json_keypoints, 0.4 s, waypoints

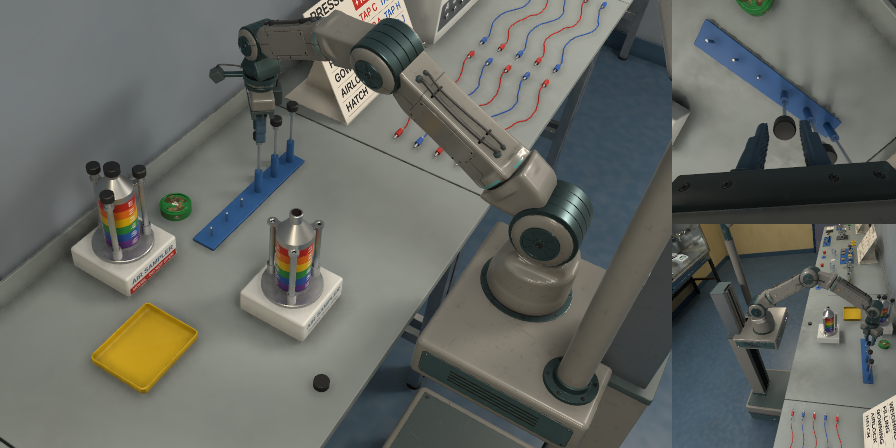R 706 -87 185, 0 0 -100, 67 -74 0, 35. Base. Camera -51 996 1249, 32 -63 -71, -85 -52 8
{"arm": {"points": [706.4, -87.0, 304.9, 687.9, -67.0, 184.9, 724.8, -107.4, 185.0]}, "base": [0.0, 0.0, 0.000]}

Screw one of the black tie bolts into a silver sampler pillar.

{"arm": {"points": [707.4, -87.8, 296.9, 689.1, -67.8, 176.9, 725.9, -108.2, 177.0]}, "base": [0.0, 0.1, 0.000]}
